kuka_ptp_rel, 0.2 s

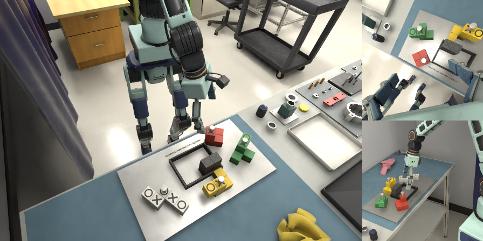R joints 29 28 28 106 7 44 -60, 530 30 1022, 11 29 -95, 78 -62 -10, 138. Torso joints 410. Camera 929 -238 1546, -59 26 -77, 35 94 4

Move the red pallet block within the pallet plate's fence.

PTP_REL {A1 -2.32, A2 0.23, A3 0.11, A4 -0.57, A5 -1.13, A6 -2.07, A7 -3.77}
SET_torso({t1 0.9})
